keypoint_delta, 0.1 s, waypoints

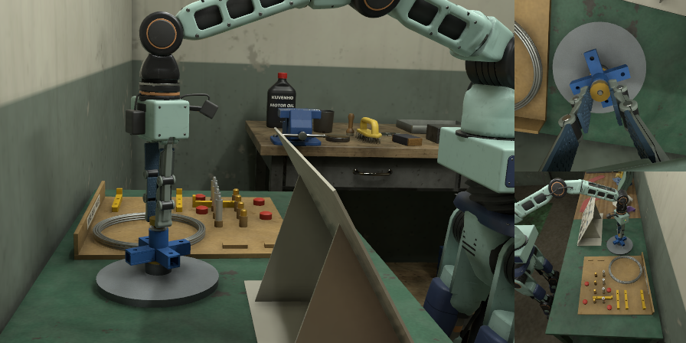R -150 275 956, 0 100 -2, 55 -1 -84, 27. Base. Camera 1249, 1 21 98, 100 -4 0

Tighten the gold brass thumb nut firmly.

R500500500493500513511500488 B500500500
